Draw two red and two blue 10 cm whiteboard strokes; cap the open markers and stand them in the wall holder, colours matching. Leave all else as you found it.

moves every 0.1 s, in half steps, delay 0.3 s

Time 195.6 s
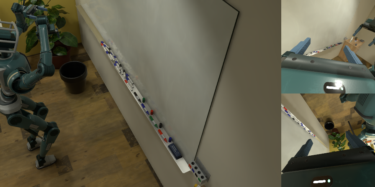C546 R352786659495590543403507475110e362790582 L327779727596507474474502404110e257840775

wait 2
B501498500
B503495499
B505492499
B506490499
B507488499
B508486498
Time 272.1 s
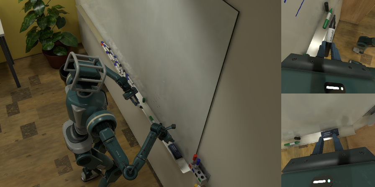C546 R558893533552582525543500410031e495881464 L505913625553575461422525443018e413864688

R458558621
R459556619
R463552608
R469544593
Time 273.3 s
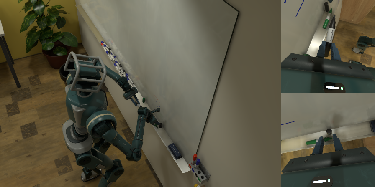C546 R540918585550583526543502410031e497901504 L505913625553575460422525443018e413864688

R531546503
R536550507
R529544509
R521532508
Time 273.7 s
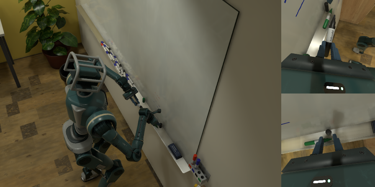C546 R543923584550583526544502410031e497902503 L505913625553575461422525443018e413864688

R510518506
R505508504
hold
hold
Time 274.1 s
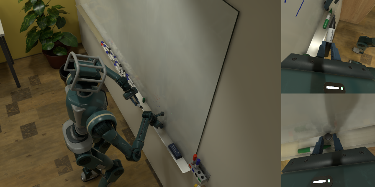C546 R549931586550583526544502410031e496902504 L505913625553575461422525443018e413864688

R500500500500500500469
hold
hold
hold
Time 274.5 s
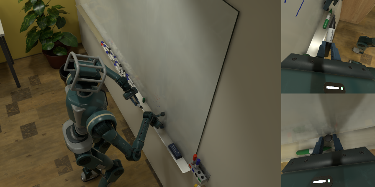C546 R549932586550583527544502410029e496902504 L505913625553575460422525443018e413864688

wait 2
R494486498
R489472496
R483460494506504507500e507494492 L500500500
R478456491511510515500e505494493
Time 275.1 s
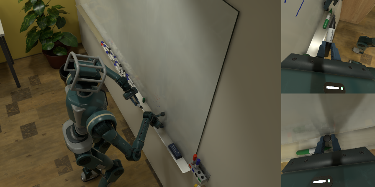C546 R549931586550583526544502410023e496902504 L505913625553575460422525443018e413864688

R475460488520518527500
R472470489525524535500
R471472491530528539500
R471474491531530542500
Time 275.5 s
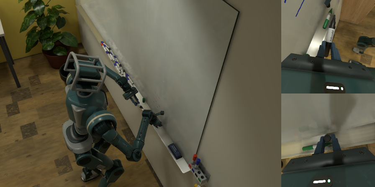C546 R545923585545584529539511409023e497901503 L505913625553575460422525443018e413864688

R471472491531530542500
R471472491531530542500 L501500498
R471470493529530541500 L507500488
R472470494531530542500 L513500473
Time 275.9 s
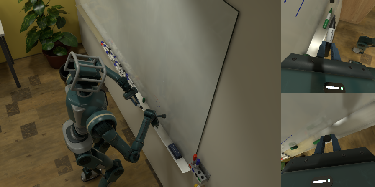C546 R539917582527587541513539409023e492905503 L505913625553575460422525443018e413864688

R475470493531528542500 L524500449
R476470491529528541500 L533498431e565522476
R477470493528526539500 L534498427e569522471
R481474495526524533500 L530500439e559520469
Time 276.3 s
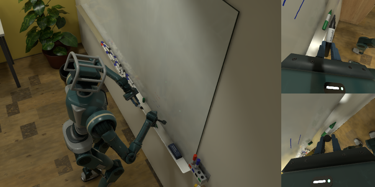C546 R533911581512582556478557421023e486909505 L506914621553575461422525443018e418866686

R484480496519518524500 L519500462
R491488496511512515500 L509500482500498500500
R496494499
hold
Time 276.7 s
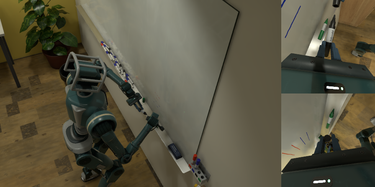C546 R529905579503571570450562440023e479912507 L513913607553575460422525443018e430870681

R500500500502500501500
R500500500
R500500500500500500500
R499500502
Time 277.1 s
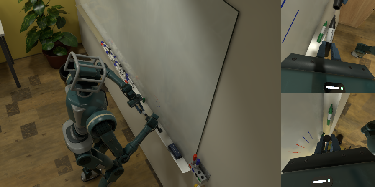C546 R528904579502569573445561444023e478912507 L514913606553575461422525442018e431871680

R498502506500498500500
R493504512501498503500
R488508521503498503500
R486510527
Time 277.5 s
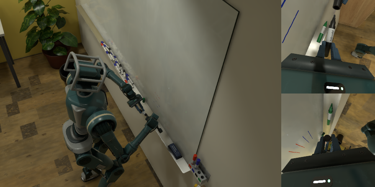C546 R528904579502569573445561444023e478912508 L514913606553575461422525442018e431871680

R483512528502498501500
R484512526
R486510525
R488508521
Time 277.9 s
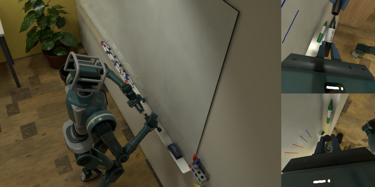C546 R525905584500567574444561444023e476913510 L514913606553575461422525442018e431871680

R488508519
R490506515
R492504514
hold
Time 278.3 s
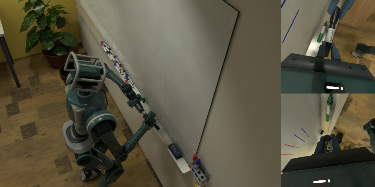C546 R522908589500567574445562444023e474914512 L514913606553575461422525442018e431871680

R499500504
R502498494
R504496491
R505496491
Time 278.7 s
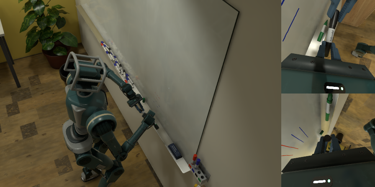C546 R522908590500568574445561444023e474914512 L513914607553576462422525442018e430871680

R505496493
hold
R503498497
hold
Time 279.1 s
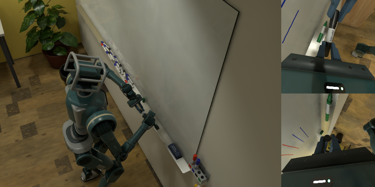C546 R522908588500567574445561444023e475914512 L514913605553575461422525442018e431871680

L500500500
hold
hold
hold
L500500500
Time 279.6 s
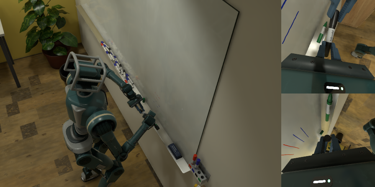C546 R522907588500567574445561444023e475914512 L514913605553575461422525442018e431871680

hold
hold
hold
L500500500500500500514
L500500500500500500509
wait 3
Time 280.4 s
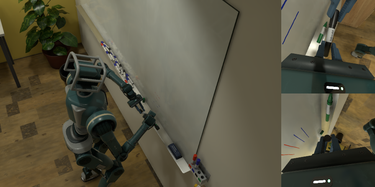C546 R523907588500567574445562444023e475914511 L514913605553575461422525442030e432871680

hold
hold
R501500498 L497498503
R501498496 L491496507
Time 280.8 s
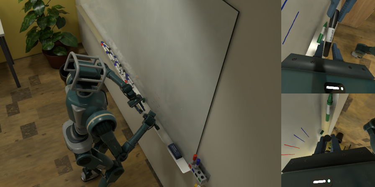C546 R523907588500567574445562444023e475914511 L514913605553575461422525442027e431871680

R510494480 L495492509504502501500
R521488461499498497500 L506492507511504504503
R535480432495496492500 L532504495522506510500
R545474404487492482500e544476429 L563526481533508515495
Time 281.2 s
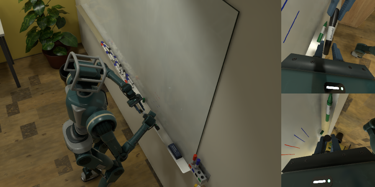C546 R523907586500567574445561444023e475914511 L513912606553576462422525443027e430870681

R551466383482486474500e557456389 L576536475537510516500
R557460374480482469500e557438372 L567534476533508515500
R559456375479482464500e542430379 L547522484524504511500
R559454373478482462500e526426386 L527512491513502505500
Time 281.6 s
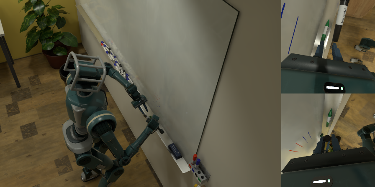C546 R532902568504573569456563436023e483908496 L524916603543587475416528453025e448867671

R559456373476484463500e512432402 L510506497506502502500
R559456375476484463500 L503500499
R557458374478484464500
R557458374478484462500
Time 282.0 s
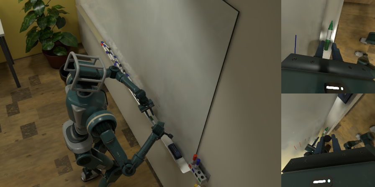C546 R544892541517580558481560422023e490893472 L531920601538591485414529459025e457865663

R559456373476482461500
R561454374476482463500
R561454374476484463500
R559456373476484461500
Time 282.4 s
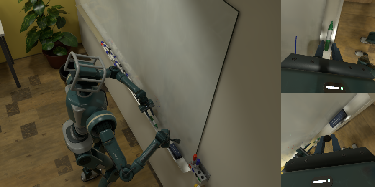C546 R556883514533582548507548413023e487884460 L531919600538591485414529459025e457865663

R559456373476484461500
R560454375478484462500
R561456384479486464500
R562464399480488469500
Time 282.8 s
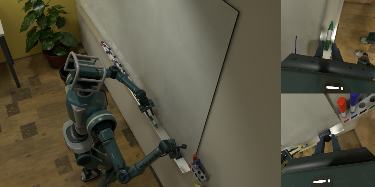C546 R569873488549578539529528409023e485878454 L531919600538591485414529459025e457865663

R564476428484492475500e521480502
R565486459488494480500e526480506
R561498487492496488500
R555506508
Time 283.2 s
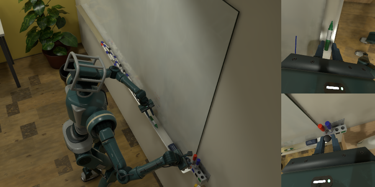C546 R581864467562570535543507410023e487872452 L531919600538591485414529459025e457865663

R540508513
R522508510
R509506505
L500500500
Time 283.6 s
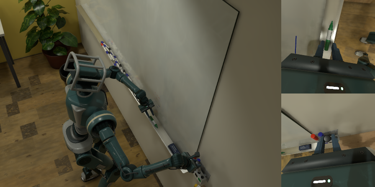C546 R592864466565568534545501410023e492867453 L531920601538591485414529459025e457865663

hold
hold
L500502500
R497506501 L504514501
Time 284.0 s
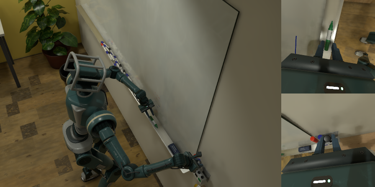C546 R593865467565568534544502410023e493866453 L531920601538591485414529459025e457865663

R497512501502500501500 L507530503
R496518499 L513548505
R494520498501500503500 L515558506500498500500
R493518497 L515552506
R493512497 L513538505
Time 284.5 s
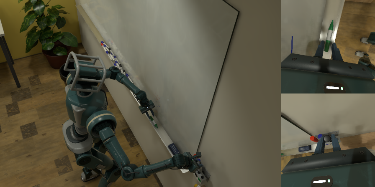C546 R593867467565568534544503410023e492868453 L532925601538591485414529459025e457868662

R494506498499500502500 L510522506
R500502500500500506500 L506512502
R507502505498500510500 L502506501
R510502506498500512500 L500504500498500499475
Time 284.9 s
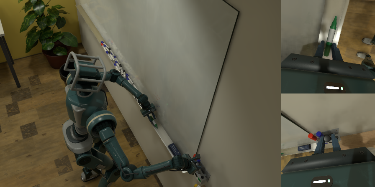C546 R592870466565568534544503410023e491870453 L535934602538591485414529458025e457871659

R513504505497498514500
R513502505499498515500 L500504500500500500500
R513502505498500512500
R513502505498500512500
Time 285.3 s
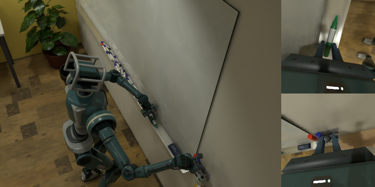C546 R594870467559574532544504410023e494864453 L535934602538591484414529458019e457872659

R513506505497500514500
R512510507495500513500
R510516506496500511500
R509522505497500507500
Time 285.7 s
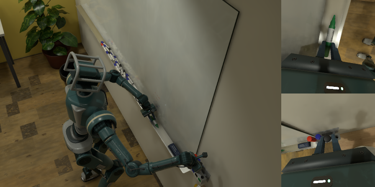C546 R597871468551580531544506410023e500859456 L536934602538591484414529458018e457872659

R505526504
R501526503
R499520502
R499516502
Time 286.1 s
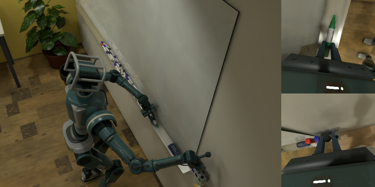C546 R598875469547584528543506410023e503859459 L536934602538591484414529458018e457872659

hold
hold
hold
R501502503500500500515 L496486499
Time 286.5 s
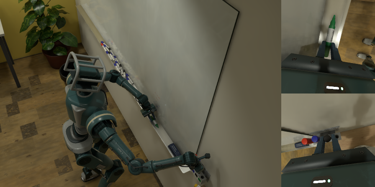C546 R598878469547584528543505410023e502861458 L536934602539591484414529458018e457872659

R499502502502500501504 L489470500
R496496499502500501500 L477454510498500499500
R491486495 L463450531496498499500
R482470491e487484482 L447458559493498497500
R470460489 L436472585489498496500
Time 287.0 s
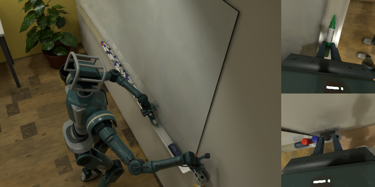C546 R598879469547584528543506410027e502861458 L534930602538591484414529458018e455870662

R448462495e465498469 L427482603487498495500
R430472510500498500504e455522472 L424486608489498496500
R426490538 L426488611489498496500
R428506571 L427488613488498493500
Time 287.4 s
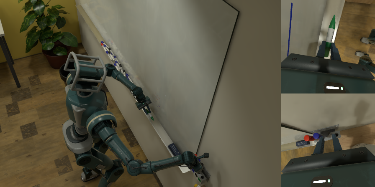C546 R593872467547584528543506410027e497859453 L522922617541589480416529455018e438866678

R435524602 L425488613488498493500
R444532620500500500500 L426486611489498496500e380456527
R449536628 L426488611489498496500e392454514
R450538631500500500500 L427488613487498495500
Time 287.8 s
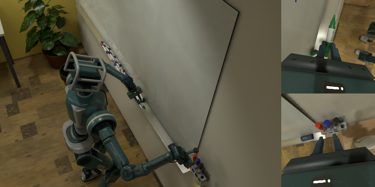C546 R578871478548583528544505410031e490868452 L506920640546585473418529451018e411860690

R448538630 L425488613488498493500
R449536628 L426488609490498494500
R448534630 L431488602489498496500
R447536632 L439488592489500496500
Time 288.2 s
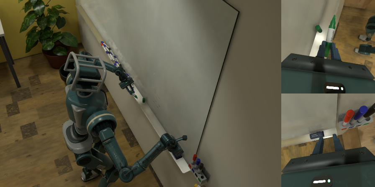C546 R567879504548584527543504410031e490875455 L490917664549580466420527447018e388851691

R447536632e539544571 L451490571491500495500
R449536628501500498500 L466494549
R451536629 L481496527498500499500
R450536631
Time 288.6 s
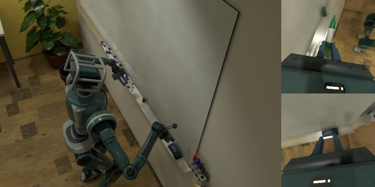C546 R556886531548583527543504410031e497881465 L476914685553576461421526444018e378846689

R448534630500498500500 L499500502
R447534627
R450534626 L500500500
R449536628500500500500
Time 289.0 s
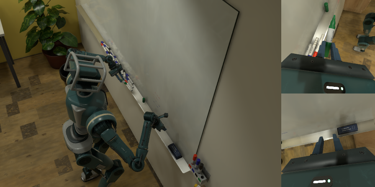C546 R546894559549583527543504410031e504891487 L473913690553574460422526443018e376846689

R448536630
R446536629
R447534627501498498500
R446534625
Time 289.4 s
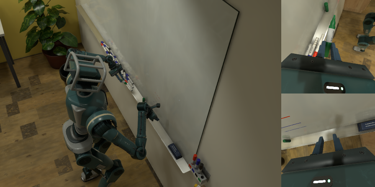C546 R535901586549583526543503410031e504896512 L473913690553575460422526443018e376846689

R448534624500500500500
R450536626500500500500e467486603
R450536626e463478602
R451536623e456472599
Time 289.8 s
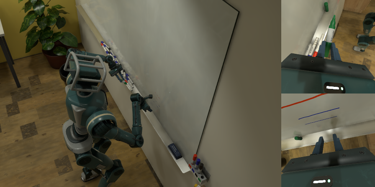C546 R524908612550583526543503410031e498897535 L473913690553575460422526443018e376846689

R455532607
R463526586
R477518560
R486512535500500500500e492478527
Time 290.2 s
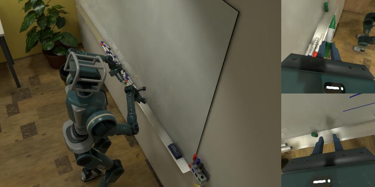C546 R513915639550582526543502410031e489891556 L473913690553575460422526443018e376846689

R497508514
hold
hold
hold
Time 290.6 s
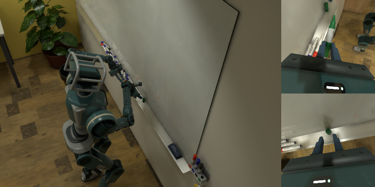C546 R509918650551582525543501410031e486887563 L473913690553575460422526443018e376846689

hold
R509516499501498503500
R518532498
R527548502
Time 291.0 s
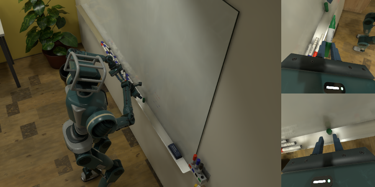C546 R509919650551582526543502410031e486887563 L473913690553574460422526443018e376846689

R531552508
R526542510
R519528507e507490505
R510514506e512488502
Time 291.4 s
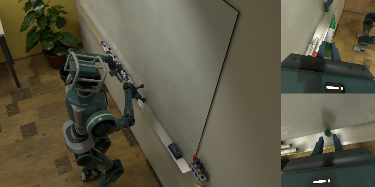C546 R514927651549583526544502410031e486888563 L473913690553575460422526443018e376846689

R506508502e511490500
R502502501
hold
hold
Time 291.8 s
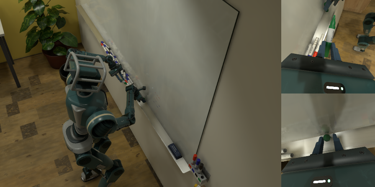C546 R517931652549583527544503410031e487886563 L473913690553575460422526443018e376846689

R500500500500500500469
hold
hold
hold
hold
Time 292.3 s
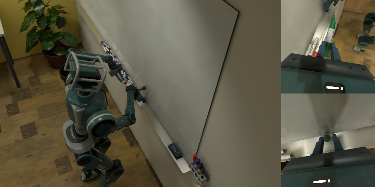C546 R517932652550583527544503410023e487885563 L473913690553575460422526443018e376846689

hold
R494486498
R490472492501500503500
R489460485505504508500
R486456475511510515500
R486460465518520526500
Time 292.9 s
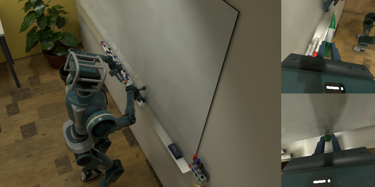C546 R516930652549583527544503410023e488886563 L473913690553574460422526443018e376846689

R489468455525526535500 L501500498
R493472452530528539500 L507500488
R493472450531530542500 L515500472
R491472451529530541500e493538446 L528500444
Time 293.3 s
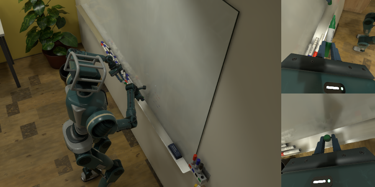C546 R513921646540586531534518408023e491891555 L473913690553574460422526443018e376846689

R491474451529530541500e488538448 L540500419
R493472452531530542500 L551500395
R493472452531530542500 L558500383
R493470452531530542500 L558498381498498499500
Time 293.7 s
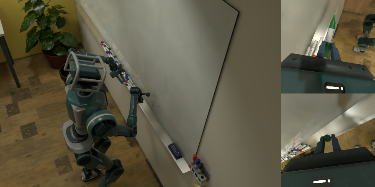C546 R511915635522587545504545411023e489900543 L477914682553575460422526443018e379847690

R494470455531528542500 L555498388e561524508
R495472457529526537500 L545498406
R495474462524524533500 L533498429
R495480473519518524500 L519500456
